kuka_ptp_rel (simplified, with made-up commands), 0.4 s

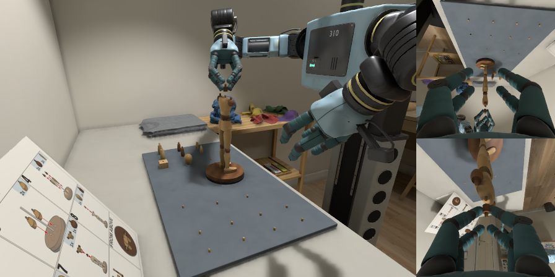R joints 87 33 -74 106 -85 68 83, 457 39 1096, 11 58 -81, -98 19 0, 9, tips 19 -11 131, 19 14 131, -19 10 130, -19 -9 130. L joints 117 103 -120 116 -58 71 21, 382 320 1005, 17 -65 -74, 97 24 0, 41, tips 18 28 131, 19 -29 131, -19 -28 131, -19 28 131. Torso joints 719. Base. Camera 634 685 1165, -18 -93 -34, -98 19 -2

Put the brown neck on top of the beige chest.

R: PTP_REL {A1 -0.30, A2 0.36, A3 -0.11, A4 0.25, A5 -0.14, A6 -0.21, A7 -0.19}
R: GRIP(0.0)
L: GRIP(40.5)
